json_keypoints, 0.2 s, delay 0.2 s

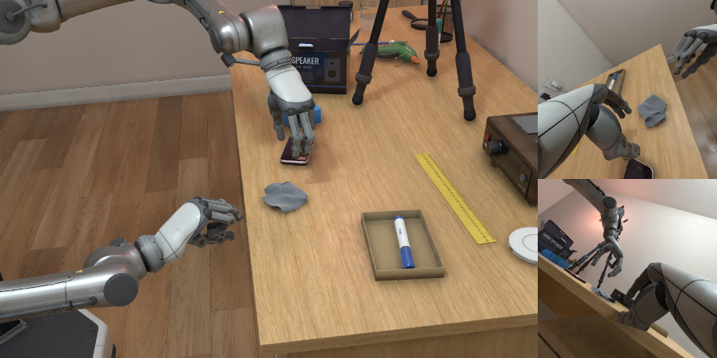R 586 314 19, 29 80 -53, 18 50 85, 10, tips 15 32 135, 17 69 136, 7 47 80, -11 44 72. L 562 521 87, 0 0 -100, -94 34 0, 59, tips 12 -13 134, 26 -88 136, 7 -88 136, -11 -44 72. Camera 1196 -265 656, -56 63 -54, 77 63 -6
{"right": {"points": [552.1, 217.6, 82.1, 583.7, 306.0, 5.9, 589.2, 321.0, 31.6], "thumb": [15.4, 31.7, 134.6], "index": [16.7, 69.2, 135.6], "middle": [7.0, 47.2, 80.1], "ring": [-10.7, 43.9, 71.7]}, "left": {"points": [562.3, 521.4, 207.3, 524.9, 535.0, 87.4, 599.3, 507.9, 87.3], "thumb": [12.4, -13.0, 134.4], "index": [25.8, -88.4, 135.6], "middle": [7.0, -88.4, 135.7], "ring": [-10.7, -43.6, 71.8]}}

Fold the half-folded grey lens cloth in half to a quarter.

{"right": {"points": [552.0, 217.8, 82.3, 583.7, 306.1, 6.0, 589.2, 321.1, 31.6], "thumb": [15.9, 31.4, 134.7], "index": [16.6, 69.5, 135.6], "middle": [6.9, 47.1, 80.2], "ring": [-10.7, 43.9, 71.8]}, "left": {"points": [567.1, 512.8, 197.7, 539.1, 522.2, 77.3, 598.6, 502.3, 78.2], "thumb": [14.4, -23.4, 134.4], "index": [25.7, -79.2, 135.6], "middle": [7.0, -79.1, 135.7], "ring": [-10.8, -43.5, 71.9]}}
